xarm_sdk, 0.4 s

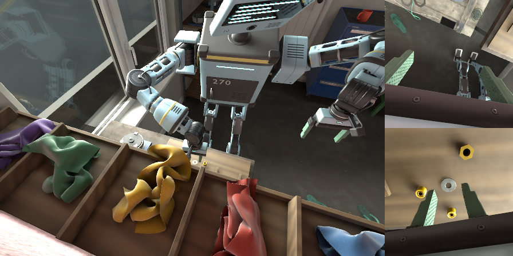R 458 -133 868, 0 0 -100, -2 -100 0, 42. L 433 340 1122, 0 0 -100, 0 -100 0, 110. Base. Camera 940 -54 1685, -63 -12 -76, -18 98 -1
right.set_servo_cartesian([458.1, -133.5, 867.8, 179.9, -0.1, -1.4])
right.set_gripper_position(322)
left.set_servo_cartesian([432.7, 340.2, 1121.8, 180.0, 0.0, 0.0])
left.set_gripper_position(850)
base.move(0.0, 0.0, 0.0)

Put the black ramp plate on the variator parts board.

right.set_servo_cartesian([455.1, -164.6, 951.4, 179.8, 0.0, -1.4])
left.set_servo_cartesian([432.5, 340.2, 1121.6, 180.0, 0.0, 0.0])
base.move(-0.1, 0.1, 0.0)
